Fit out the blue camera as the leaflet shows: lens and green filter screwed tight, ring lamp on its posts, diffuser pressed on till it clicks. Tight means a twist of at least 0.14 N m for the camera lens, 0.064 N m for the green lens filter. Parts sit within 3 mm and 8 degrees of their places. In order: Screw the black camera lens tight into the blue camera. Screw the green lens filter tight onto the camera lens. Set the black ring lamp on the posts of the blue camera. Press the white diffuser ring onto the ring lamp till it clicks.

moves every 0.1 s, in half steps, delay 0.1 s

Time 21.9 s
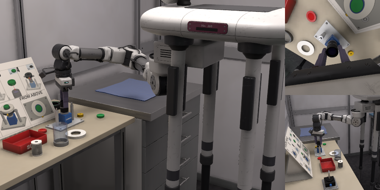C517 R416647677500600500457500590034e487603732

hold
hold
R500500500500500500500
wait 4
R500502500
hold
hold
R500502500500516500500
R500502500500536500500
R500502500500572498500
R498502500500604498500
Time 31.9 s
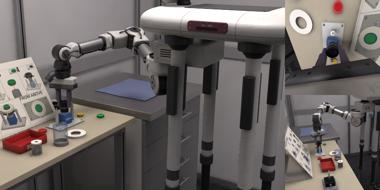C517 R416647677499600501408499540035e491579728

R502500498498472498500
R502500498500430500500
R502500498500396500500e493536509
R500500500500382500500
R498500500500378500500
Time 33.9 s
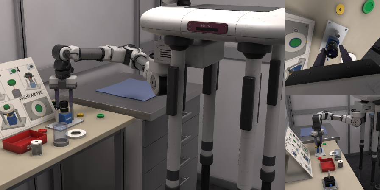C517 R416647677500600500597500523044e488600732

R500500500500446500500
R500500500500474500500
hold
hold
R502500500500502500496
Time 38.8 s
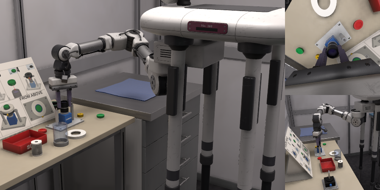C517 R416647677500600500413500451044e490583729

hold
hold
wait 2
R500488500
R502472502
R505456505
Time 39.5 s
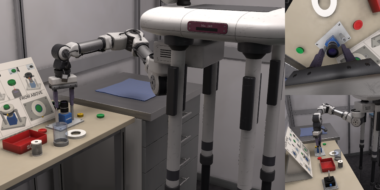C517 R416645677500600500413500451057e491582729

R513450508500496500500
R534464520500482500500
R554484535500460500500
R565496545500430500500
R567500545500406500500
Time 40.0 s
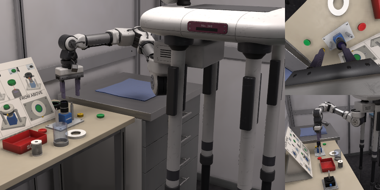C517 R428637685500600500437500422057e503582732

R567500543500394500500
R567500543500392500500
R565502543500392500500
R565506543502390500500e579528510
R561518540502390500500e576528506
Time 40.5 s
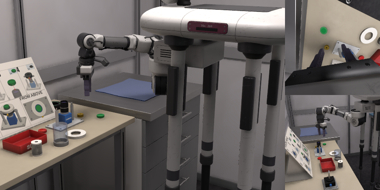C517 R443638695499600500519500402057e522593738

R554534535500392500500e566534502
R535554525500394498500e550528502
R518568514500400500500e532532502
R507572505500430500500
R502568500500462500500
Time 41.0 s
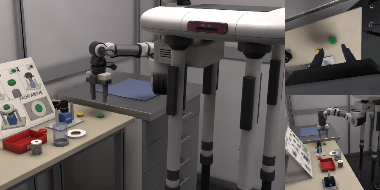C517 R451652701500600499587500451057e534602739

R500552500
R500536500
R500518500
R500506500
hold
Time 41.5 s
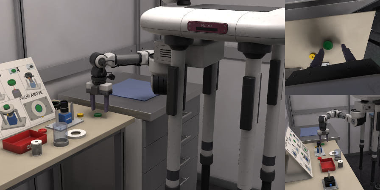C517 R452660700500600500590500457057e534606739

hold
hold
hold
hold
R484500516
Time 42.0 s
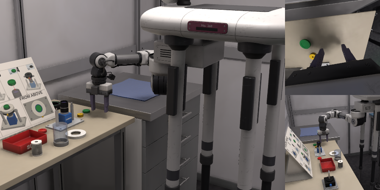C517 R452660700500600500590500457057e534606739

R463500534
R443504553
R432506562
R438512557
R454518543
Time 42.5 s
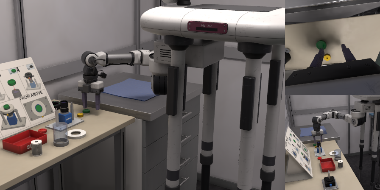C517 R437662714501600500590499457057e525607740

R475522525
R489522511
R498516502
hold
hold
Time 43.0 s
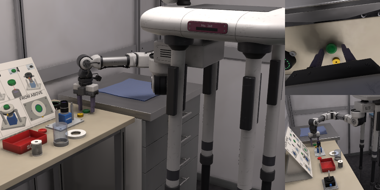C517 R434666716500600500590500457057e522609740

hold
R498502504500500500491
R495502505
hold
hold
hold
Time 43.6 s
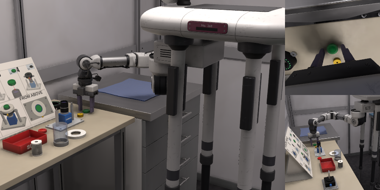C517 R434666717500600500590500457048e522609740

hold
hold
R500500500502500502481
hold
R500500500500500500500
hold
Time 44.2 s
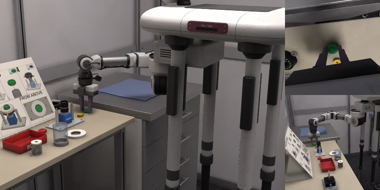C517 R434666717499600501590501457034e522609740

R500500500500500500495
hold
hold
R500480500500480500500
R500456498500458500500
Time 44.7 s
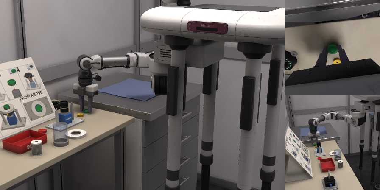C517 R434665717499600500592501461034e522608740

R499428494500428500500
R494410487500404500500e486470498
R487404474500390498500
R481410457500388498500e463442491
R472430436500388500500e449442487
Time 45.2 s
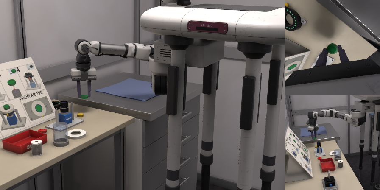C517 R431643712500600500591500542034e517598739

R464450419500388500500e437460486
R457476410500388500500e430464483
R456492406500388500500e422478480
R456498406500392500500
R459502410500400502500
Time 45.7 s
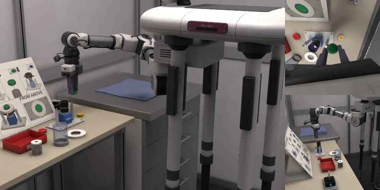C517 R421636688501600500513499599034e498591734

R467504427498432502500
R476506449498466500500
R487504474500488500500
hold
hold
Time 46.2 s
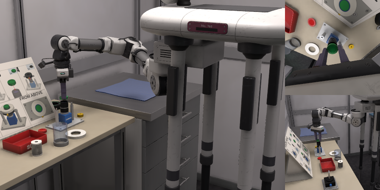C517 R416637677500600500480500598034e488593730

hold
R500510500
R500518502
R500520502
R500514502
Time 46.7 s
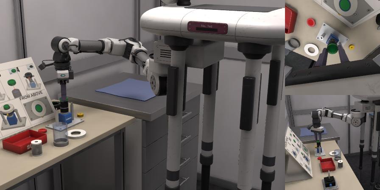C517 R416640677500600500480500598034e488594731

hold
hold
R500504502500516500500
R500502500500538500500
R500502500500572498500
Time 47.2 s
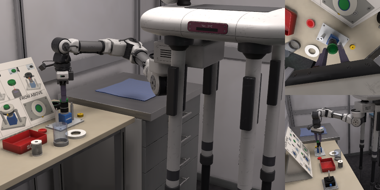C517 R416640677499600500492500600034e488593731

R500502500500602498500
R500502500500616498500
R500502500500620500500
R500502500498620498500
R500502500498620498500
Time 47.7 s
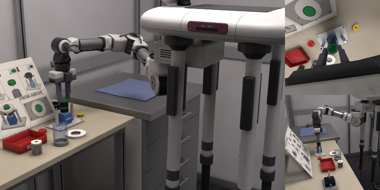C517 R416640677500600499585500552034e490586730

R500502498500620498500
R500502498500620498500e503480494
R500502498500620498500e500494498
R500502500500620498500e500498500
R500502500500620498500e498506502
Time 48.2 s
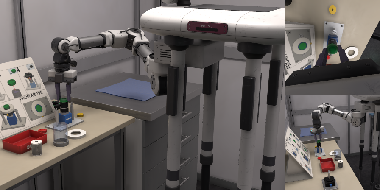C517 R416640677500600500591500459034e491581728

R500502500500620498500
R500502500498620498500e500502500
R500502500500622500500e498504500
R500502500500622500500e500506502
R500502500500620498500e498504502
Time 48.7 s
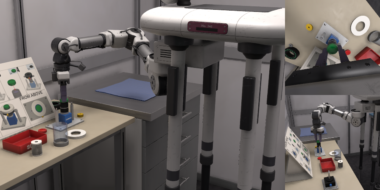C517 R416640677500600500505500400034e491581728

R500502500498620498500e500500500
R500502500498620498500e500506502
R500502500500620498500e500496498
R500502500500620498500e500500500
R500502500500620498500e500500500
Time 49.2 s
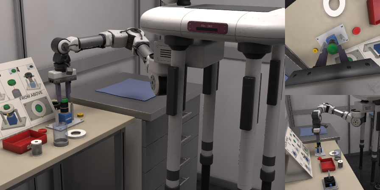C517 R416640677500600500414500448034e491581728

R500502500500620498500e500500500
R500502500500620498500e500504502
R500502500500616498510e500494498
R500502500500588498509
R500502500500552498500
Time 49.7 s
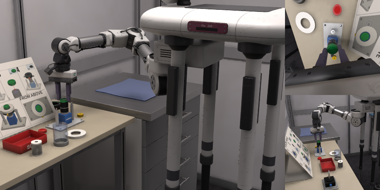C517 R416640677500600500410500544042e491580728

R500500498500510500500
R500498498500474500500
R500498500500430500500
R498500500500396502500e493540511
R500500502500380502500
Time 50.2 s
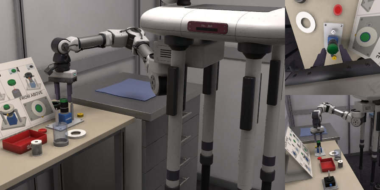C517 R416640677500600500400500509043e491583729

R500500500500376500500
R500500500500376500500
R500500500500376502500
R500500502500376502500
R500500500500376502500
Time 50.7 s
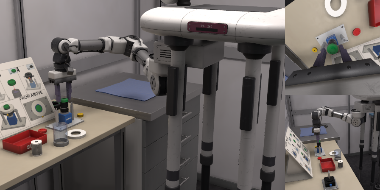C517 R416640677500600499448500415043e489592731

R500500500502376502500
R500502500500376502500e498510502
R500500500500376502500e500498500
R500500500500376502500
R500500500502376502500
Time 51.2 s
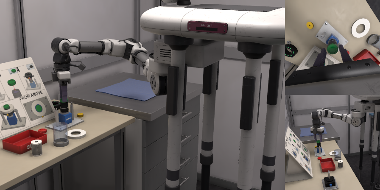C517 R416640677500600500554500416043e488595731

R500500500500376500500e500492498
R500500500500376500500
R500500500500376502500
R500502500500376502500e502498500
R500500500502376502500e504484499
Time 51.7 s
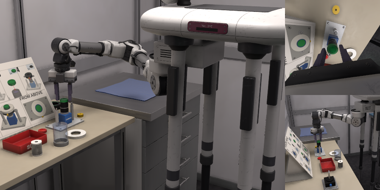C517 R416640677500600499599500512043e488596731

R500498500502376500500
R500500500500376500500e498500500
R500502500500378500500e502494500
R502500500500378502500
R500500500500376502500
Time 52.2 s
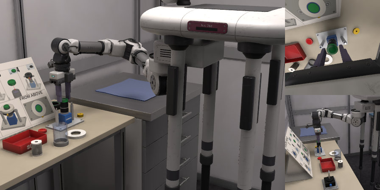C517 R416640677500600500523500597043e488596731

R498500502500380500488
R500500500500410500500
R500500500500444500500
R500500500500474500500
R500500500
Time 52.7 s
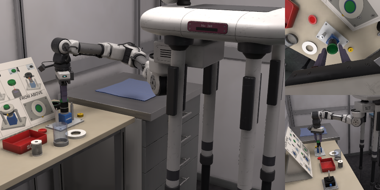C517 R416640677500600500465501594034e486600731

hold
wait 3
R500500502500516500500
R500500502500536500500
R500500500500572500500
R500500500500604498500
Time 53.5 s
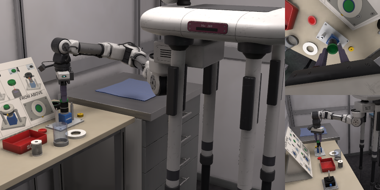C517 R416640677500600499482501598034e487599731

R500500500500620498500
R500500500500622498500
R500500500500624500500
R500500500500624498500
R500500500500624498500
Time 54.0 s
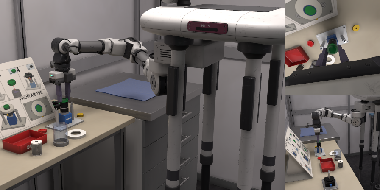C517 R416640677500600500578501562034e489591731

R500500500500624498500
R500500500500624498500
R500500500500622498500
R500500500500622498500
R500500500500624498500e502488496
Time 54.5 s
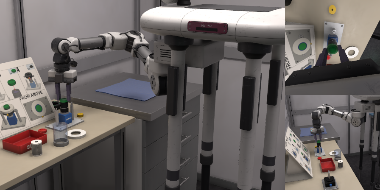C517 R416640677500600500591500458034e491581728

R500500500500624498500e500496498
R500500500500624498500e500504502
R500500500500624498500e500502502
R500500500500622500500e502498500
R500500500500622500500e500504502
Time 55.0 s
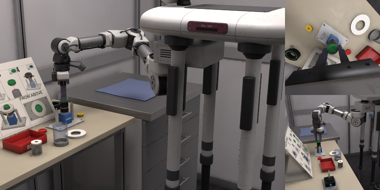C517 R416640677500600500502500400034e491581728

R500500500500624500500
R500500500498624498500e500506502
R500500498498624498500e500502500
R500500498500624498500e496510501
R500500498500624498500e500500500
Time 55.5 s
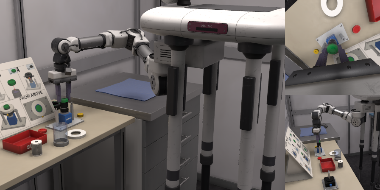C517 R416640677500600500411500454034e491581728

R500500498500622498500
R500500498498618498510e505468491
R500500498500590500509
R500500498500554500500
R500500498500510500500
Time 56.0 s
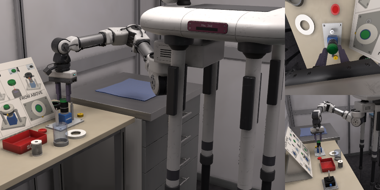C517 R416640677499600500411499546034e492576727

R500500498498474500500
R500500502500430500500
R500500502500396500500
R500500500500378500500
R500500500500376502500e491546511
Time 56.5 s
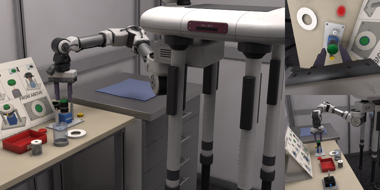C517 R416640677500600500400500496043e491582729

R500500502500376502500
R500500502500376502500
R500500500502376502500
R500500500502376502500
R500500500500376500500
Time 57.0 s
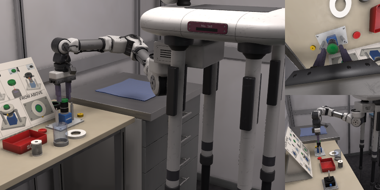C517 R416640677500600500460500408043e489592731

R500500502500376500500
R500502500500376502500
R500502500500376502500e502498500
R500500500500376502500
R500498500500378502500
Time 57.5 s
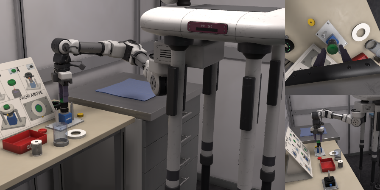C517 R416640677500600500565500424043e488595731

R500500498500376500500e498500500
R500500500502376500500e500486498
R500500500502376502500
R500500500500376502500e500510502
R498500500500376500500e502494500
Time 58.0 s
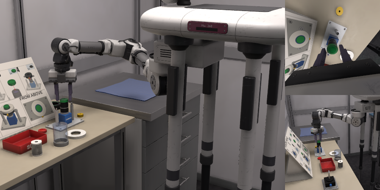C517 R416640677500600500597500525043e487596731

R500500500500376500500
R500500500500376500500e498504500
R500500500500376502500e502490498
R500500500500376502500
R500500500500382502488e500510502
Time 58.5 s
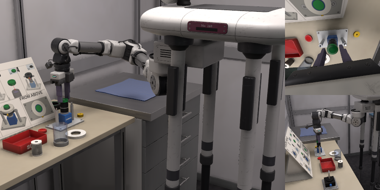C517 R416640677500600500509500600043e488595731

R500502500500410500500
R500500502502444500500
R500498500500474500500
hold
hold
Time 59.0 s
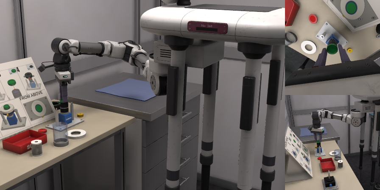C517 R416640677500600500463500593034e487597731

hold
R500500500500500500496
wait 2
R500500502500516500500
R500500500500538500500
R500500500500572500500
R500500500500604498500
